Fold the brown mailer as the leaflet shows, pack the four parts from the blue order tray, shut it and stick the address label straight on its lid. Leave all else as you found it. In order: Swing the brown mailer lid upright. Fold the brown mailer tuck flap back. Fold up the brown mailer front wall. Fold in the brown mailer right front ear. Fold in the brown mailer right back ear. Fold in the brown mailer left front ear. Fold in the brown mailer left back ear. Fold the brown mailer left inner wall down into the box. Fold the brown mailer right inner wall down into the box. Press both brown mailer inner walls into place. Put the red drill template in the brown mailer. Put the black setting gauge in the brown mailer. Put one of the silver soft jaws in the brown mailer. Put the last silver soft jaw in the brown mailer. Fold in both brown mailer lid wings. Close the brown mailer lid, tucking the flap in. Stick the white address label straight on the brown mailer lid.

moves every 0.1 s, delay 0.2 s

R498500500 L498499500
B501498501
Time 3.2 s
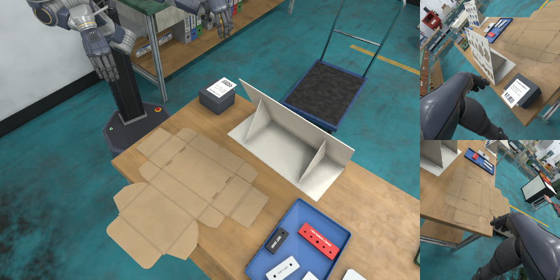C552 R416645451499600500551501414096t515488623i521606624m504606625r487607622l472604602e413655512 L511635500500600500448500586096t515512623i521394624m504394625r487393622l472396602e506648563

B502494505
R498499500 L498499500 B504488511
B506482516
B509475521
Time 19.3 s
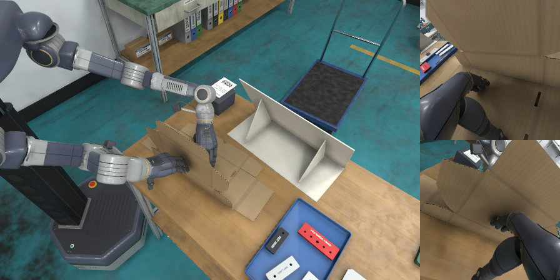C552 R470679360507600505577491563096t515488623i521606624m504607625r487607622l472604602e408680378 L493705394480597490478506597096t514513623i521394624m504393626r487393622l472396602e433661460

R503502505m500501500
R503502505
R504501505 Lt502496501
R504501505
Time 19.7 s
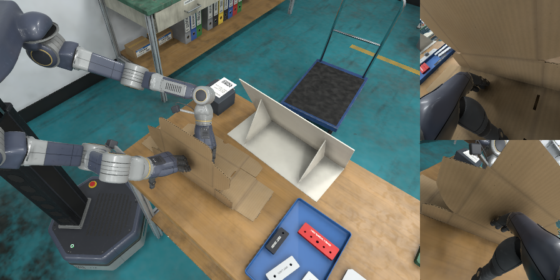C552 R471680362507600506577491563096t515488623i521606624m504607625r487607622l472604602e408680379 L492705393480597490479505598096t514513623i521394624m505392625r487393622l472396602e433661460

Lm500501501
Lm500502501
L496508499
hold
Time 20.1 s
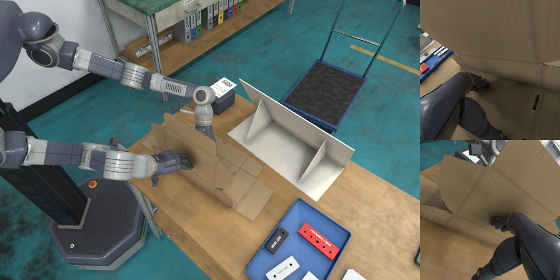C552 R472680363507600505577491563096t515488623i521606624m504606625r487607622l472604602e408680379 L492705393480597490479505598096t515513622i521394624m505392625r487393622l472396602e433661459

Lt503495502m500503501
R500500500
hold
R500501499 L496508500502500502500t502495501
Lm500503501
hold
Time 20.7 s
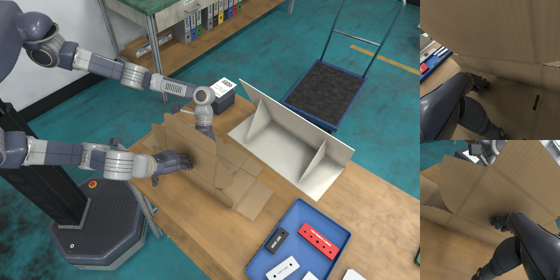C552 R473680363507600505577491563096t515488623i521606624m504606625r487607622l472604602e408680379 L492705393480597490479505598096t516512623i521394624m504392625r487393622l472396602e433661459

Lm499504501
Lt501494502
Rm500501500
Lt501493502m500505502
hold
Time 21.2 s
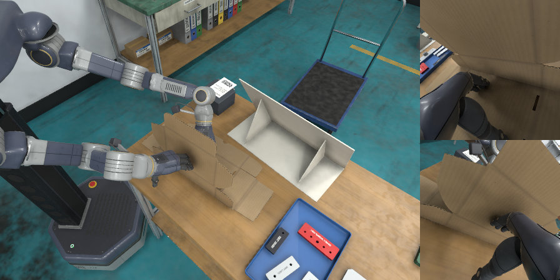C552 R473681363507600505577491563096t515488623i521606624m504607625r487607622l472604602e408680379 L492705393479597491479505598096t516512623i521394624m504392625r487393622l472396602e433661459

R500503501 Lt501494501
R501508503499500500500
R501511504 Lt501496501
R501512503 Lt500496501m500506502
R501512503 Lt500497500
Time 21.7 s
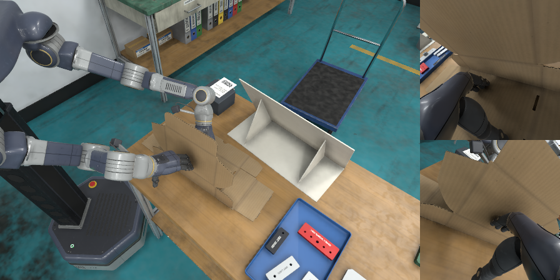C552 R473683364507600505577492563096t515488623i521606624m504607625r487607622l472604602e406681379 L492705393479597490479505598096t516511623i521394624m504392625r487393622l472396602e433661459

R502511503m501500500e494503503
R502512502 Lm500506501
R502513501i500502499
R503512503m499500500
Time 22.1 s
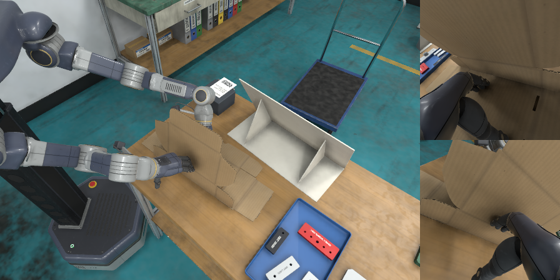C552 R474688365507600505577492563096t515488623i521604625m504607625r487607622l472604602e403683380 L492705393479597490479505598096t516511622i521394624m504393625r487393622l472396602e433661459

R504512505i500502499m499500500 Lt499496501
R503511503499501501500i500499501 Lm500507502
Ri499495502
R500504499i499492503
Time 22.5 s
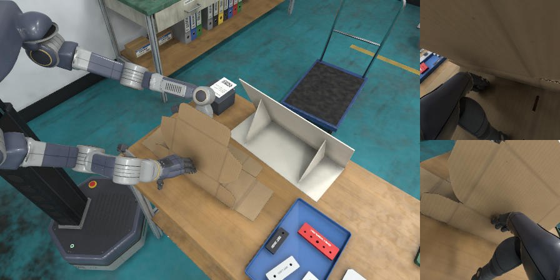C552 R475692367508600506577490564096t515488623i522612621m504607625r487607622l472604602e401685380 L492705393479597491479505598096t516511622i521394624m503393625r487393622l472396602e433661459

Ri499491504
Ri499490504 Lm501507502
Ri499490504
Ri499489504 Lm501508502
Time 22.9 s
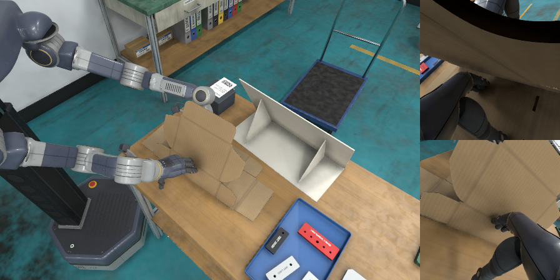C552 R476692367509599506577490563096t515488623i522611622m504607625r487607622l472604602e400685380 L492705393479597490479505598096t516511622i521394624m504393625r487393622l472396602e433661459

Ri498488504
Ri498487504 Lm501508501
Ri498486504
Ri498486505
Ri499485505 Lt499496501m501508502
Ri499484505
Ri499484505 Lt498496501
